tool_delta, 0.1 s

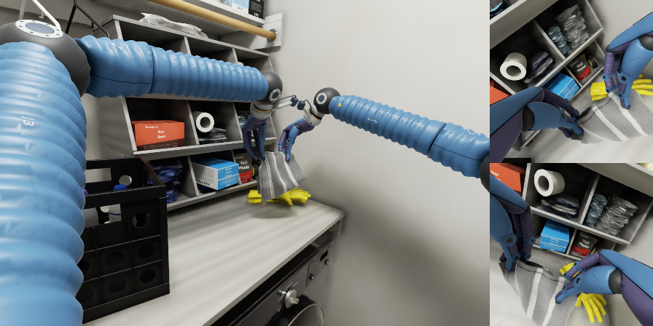R 154 189 868, -27 93 -26, -48 10 87, 5, tips 15 25 145, 24 45 143, 4 45 143, -11 42 138. L 65 174 806, 23 97 3, 54 -10 -84, 0, tips 12 -34 144, 23 -44 142, 2 -45 143, -11 -42 137. Camera 432, 1 24 97, 100 -5 0

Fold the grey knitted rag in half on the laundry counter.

R500500500500500500495t502543492i493478488m500487493r501495497 L500500500t506461491i494520489m503514492r500499500
